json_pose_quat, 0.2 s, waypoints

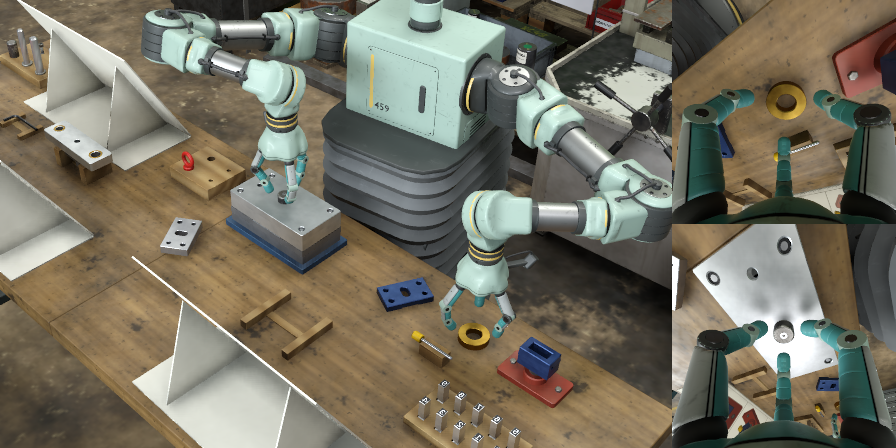R 356 -108 119, 0 0 -100, -42 91 0, 44, tips 0 -30 147, 26 15 147, -26 15 146. L 394 352 51, 0 0 -100, 15 99 0, 76, tips 0 46 146, 40 -23 147, -40 -23 147. Camera 1532 830 1243, -64 -44 -63, -57 82 1
{"right": {"position": [0.356, -0.108, 0.119], "rotation": [0.000, -0.216, 0.976, 0.001], "gripper": 0.044, "thumb": [0.000, -0.030, 0.147], "index": [0.026, 0.015, 0.147], "middle": [-0.026, 0.015, 0.146]}, "left": {"position": [0.394, 0.352, 0.051], "rotation": [0.000, 0.077, 0.997, -0.001], "gripper": 0.076, "thumb": [0.000, 0.046, 0.146], "index": [0.040, -0.023, 0.147], "middle": [-0.040, -0.023, 0.147]}}

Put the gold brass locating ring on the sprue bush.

{"right": {"position": [0.356, -0.108, 0.129], "middle": [-0.026, 0.015, 0.147]}, "left": {"rotation": [0.000, 0.077, 0.997, 0.000], "thumb": [0.000, 0.046, 0.147]}}
